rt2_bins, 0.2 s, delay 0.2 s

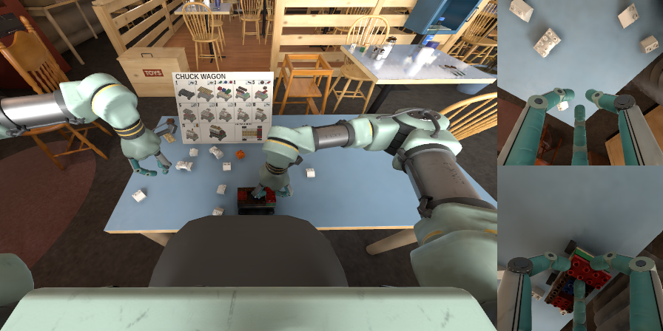R 385 -73 782, 6 1 -100, -100 -4 -6, 33, tips 0 -24 132, 22 12 132, -22 12 132. L 418 284 863, -1 -1 -100, -34 -94 2, 21, tips 0 18 146, 16 -9 146, -16 -10 147. Base. Head 0 52. Camera 101 1 1284, 62 0 -79, 0 -100 0

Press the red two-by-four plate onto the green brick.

0 128 128 127 128 128 128 222 128 128 128 128 128 128 129 129 128 128 128 128 128 128 128 218 128 128 128 128 128 128 128 128 128 128 128 128 128 128
